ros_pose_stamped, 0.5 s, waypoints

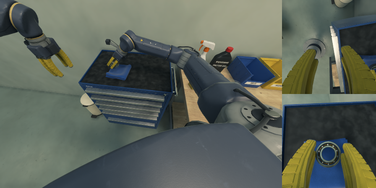R 722 -75 1043, 45 47 -76, 72 -69 1, 64. L 638 200 1129, 0 0 -100, 81 -58 0, 60. Camera 87 -29 1475, 54 -23 -81, -40 -92 0
right_pose: {position: {x: 0.7225, y: -0.0753, z: 1.0429}, orientation: {x: -0.863, y: -0.370, z: -0.318, w: 0.133}}
right_gripper: {position: 0.0635}
left_pose: {position: {x: 0.6381, y: 0.2004, z: 1.1293}, orientation: {x: 0.890, y: 0.456, z: 0.000, w: 0.002}}
left_gripper: {position: 0.0604}

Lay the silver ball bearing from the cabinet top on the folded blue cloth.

right_pose: {position: {x: 0.7012, y: -0.0915, z: 1.0017}, orientation: {x: -0.864, y: -0.372, z: -0.312, w: 0.133}}
right_gripper: {position: 0.0469}
left_pose: {position: {x: 0.6383, y: 0.2004, z: 1.1291}, orientation: {x: 0.890, y: 0.456, z: 0.000, w: 0.002}}
left_gripper: {position: 0.0597}
